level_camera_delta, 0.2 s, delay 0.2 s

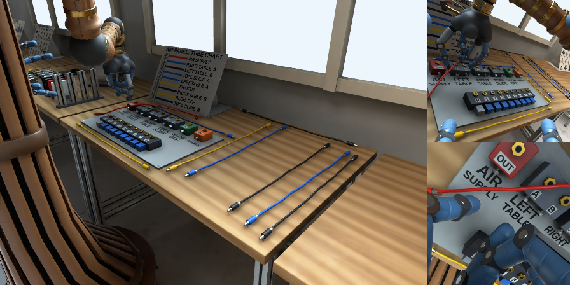R -406 400 1303, 0 100 1, 68 1 -73, 69, tips 0 -44 179, -26 0 114, 0 44 179, 12 0 157. L -665 261 1173, 98 -2 19, 5 -95 -32, 195, tips 0 110 179, 110 0 179, 0 -109 179, -109 0 179. Camera 505, 0 44 90, 100 0 0

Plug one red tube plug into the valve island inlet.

R496487498499466500501t500500500i500500501m500500500r502500498 Lt500501500i500500500m500500500r499500500
